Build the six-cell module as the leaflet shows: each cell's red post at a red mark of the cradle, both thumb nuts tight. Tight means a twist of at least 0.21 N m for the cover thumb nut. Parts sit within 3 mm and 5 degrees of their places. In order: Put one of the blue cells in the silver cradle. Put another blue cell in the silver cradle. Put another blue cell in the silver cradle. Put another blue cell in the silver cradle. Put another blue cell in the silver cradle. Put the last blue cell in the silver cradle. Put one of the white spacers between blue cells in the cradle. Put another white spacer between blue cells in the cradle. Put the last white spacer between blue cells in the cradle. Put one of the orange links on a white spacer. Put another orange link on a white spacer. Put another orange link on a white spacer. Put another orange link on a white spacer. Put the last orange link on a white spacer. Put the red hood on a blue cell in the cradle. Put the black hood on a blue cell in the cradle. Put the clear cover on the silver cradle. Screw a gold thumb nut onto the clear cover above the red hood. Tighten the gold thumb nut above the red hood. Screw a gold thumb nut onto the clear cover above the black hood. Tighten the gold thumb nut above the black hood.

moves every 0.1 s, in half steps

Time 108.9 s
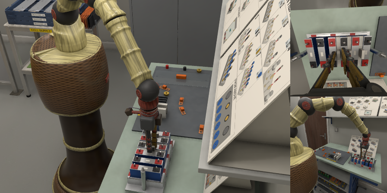C537 R498751511500600500523500597022e452615580

hold
hold
R497496503
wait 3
R498482504
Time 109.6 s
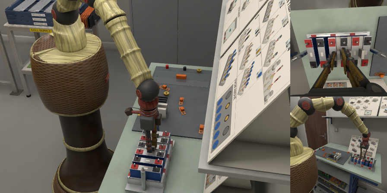C537 R497750511500600500523500597022e452615580

R498466504
R500440504
R499424513
R501436538
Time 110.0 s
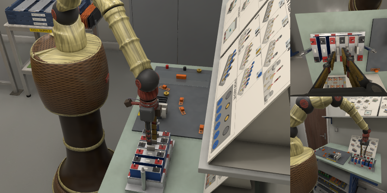C537 R498739513500600499523501597022e450608583

R503464569
R506488601
R509492620
R507496634
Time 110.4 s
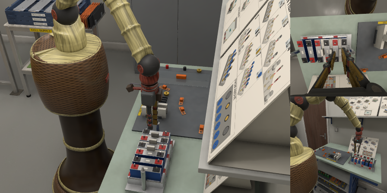C537 R499736534500600499523501597022e450598594

R506496636
R506496636
R509496635
R508496637
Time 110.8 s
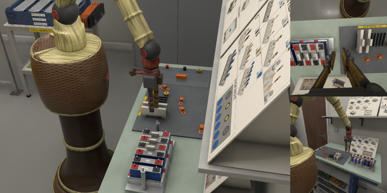C537 R501736562500600499523501597022e450589608

R508496637
R507496634
R508498628
R506502607
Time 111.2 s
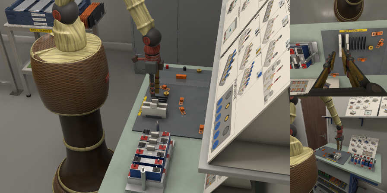C537 R503737588500600499523501597022e451584622

R506510581
R503526547
R500540520
R498536504
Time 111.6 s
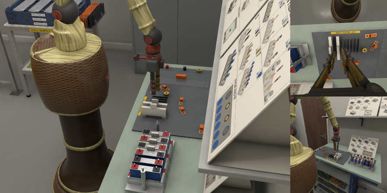C537 R504743597500600499523501597022e454585626

R498524499
hold
hold
hold
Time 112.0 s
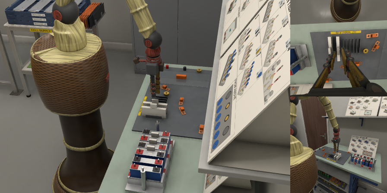C537 R504745597500600500523500597022e456587625

hold
R500498500
hold
R498498499
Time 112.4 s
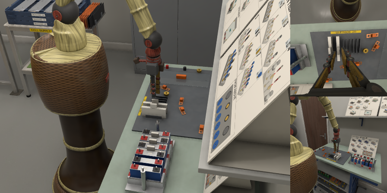C537 R504745597500600500523500597022e456587625

hold
R497496501
hold
R499498502
R497504501
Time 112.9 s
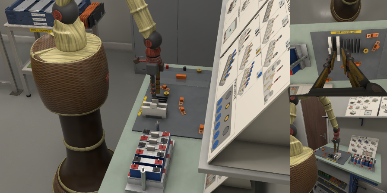C537 R504745597500600500523500597022e456587625

R498514499
R498530499
R498544499
R497538501
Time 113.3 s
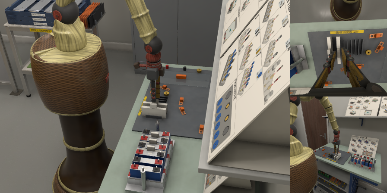C537 R504753596500600500523500597022e459592623

R497524501
hold
R497500503
hold
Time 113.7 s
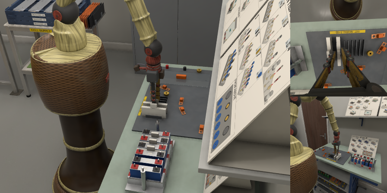C537 R504755596500600500523500597022e461594622

R499498502500500500478
hold
hold
hold
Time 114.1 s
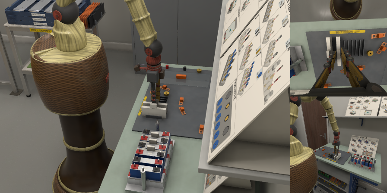C537 R504755596500600500523500597017e461594622

hold
hold
hold
hold
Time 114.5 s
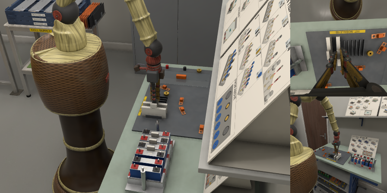C537 R504755596500600500523500597009e461594622

hold
hold
R497484501
R497468501
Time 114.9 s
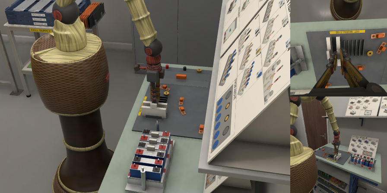C537 R504754596500600500523500597009e460594622

R497432501
R496398498
R498374484
R494374463
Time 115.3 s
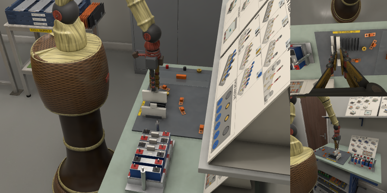C537 R504733594501600500523500597009e451582627

R494396428
R491424396
R490458373
R487484364
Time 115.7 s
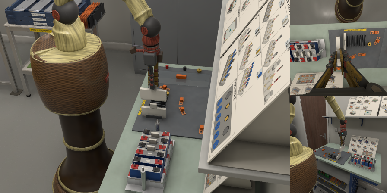C537 R502720573500600501523499597009e444578622

R486496363
R483498364
R483496364
R484498366
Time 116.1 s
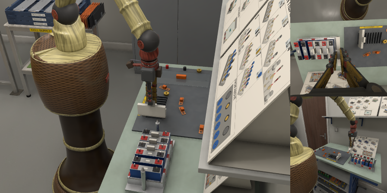C537 R499720544500600501523499597009e445584608

R485496365
R485498365
R487498365
R486500372
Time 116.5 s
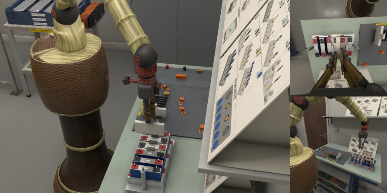C537 R497720516500600501523499597009e446595592

R486510391
R489522419
R493540456
R496548483
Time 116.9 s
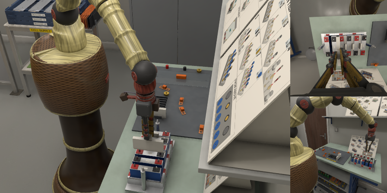C537 R495727501500600501523499597009e447606581

R498540499
R499522502
R498508504
R497502503
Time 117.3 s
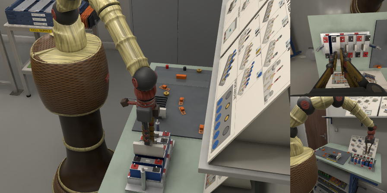C537 R495732501500600500523500597009e447610579

hold
hold
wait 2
R498494505
hold
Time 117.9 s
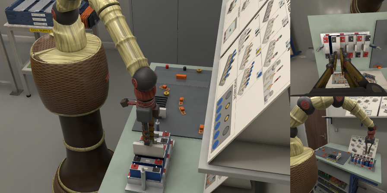C537 R495732501500600500523500597009e447609579

hold
R498496504
hold
hold
R498500504
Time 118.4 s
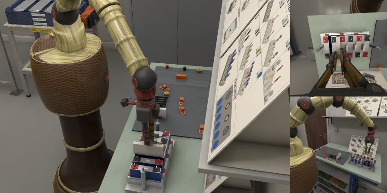C537 R495731501500600500523500597009e447609579

R497506503
R497518503
R497528501
R499536502
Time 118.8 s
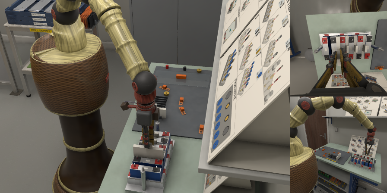C537 R495737501500600500523500597009e448612578

R499538502
R498538504
R498536504
R497536503
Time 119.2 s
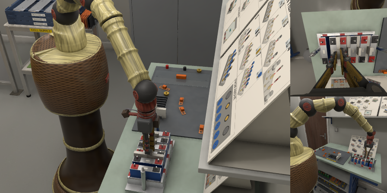C537 R495745501500600500523500597009e449617576

R497534503
R497522503
R498512504
hold
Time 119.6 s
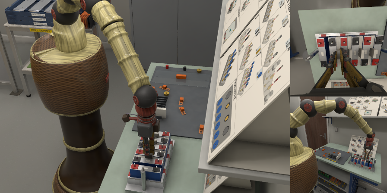C537 R495750501500600500523500597009e450620575

hold
R498500504500500500513
hold
hold
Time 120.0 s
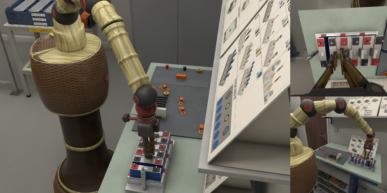C537 R495750501500600500523500597011e450620575

hold
hold
hold
hold
